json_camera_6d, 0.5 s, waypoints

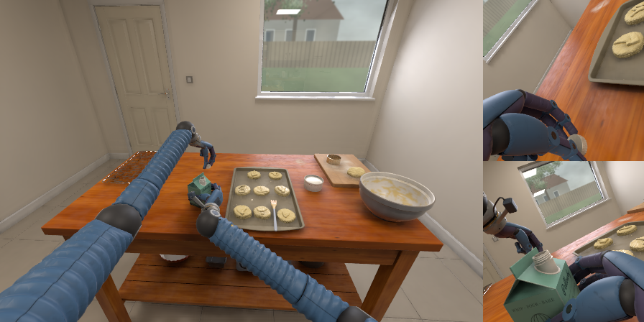R -177 138 868, -65 -3 76, 69 -42 58, 74, tips 14 -2 144, 23 86 143, 6 86 143, -11 88 138. L -182 20 1070, 1 90 45, -54 38 -75, 24, tips 15 -22 144, 24 -62 142, 6 -60 142, -10 -36 58. Camera 566, 0 -89 -45
{"right": {"position": [-0.177, 0.138, 0.868], "rotation": [-0.302, -0.905, -0.301, 0.693, -0.425, 0.582], "gripper": 0.074, "thumb": [0.014, -0.002, 0.144], "index": [0.023, 0.086, 0.143], "middle": [0.006, 0.086, 0.143], "ring": [-0.011, 0.088, 0.138]}, "left": {"position": [-0.182, 0.020, 1.070], "rotation": [0.840, 0.238, -0.488, -0.543, 0.376, -0.751], "gripper": 0.024, "thumb": [0.015, -0.022, 0.144], "index": [0.024, -0.062, 0.142], "middle": [0.006, -0.060, 0.142], "ring": [-0.010, -0.036, 0.058]}}

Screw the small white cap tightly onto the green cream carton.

{"right": {"position": [-0.177, 0.138, 0.868], "rotation": [-0.301, -0.905, -0.300, 0.693, -0.424, 0.583], "gripper": 0.059, "thumb": [0.016, 0.030, 0.146], "index": [0.021, 0.060, 0.138], "middle": [0.006, 0.070, 0.140], "ring": [-0.011, 0.084, 0.137]}, "left": {"position": [-0.179, 0.003, 1.029], "rotation": [0.844, 0.241, -0.479, -0.536, 0.374, -0.757], "gripper": 0.009, "thumb": [0.017, -0.034, 0.145], "index": [0.022, -0.055, 0.140], "middle": [0.006, -0.057, 0.141], "ring": [-0.010, -0.036, 0.058]}}
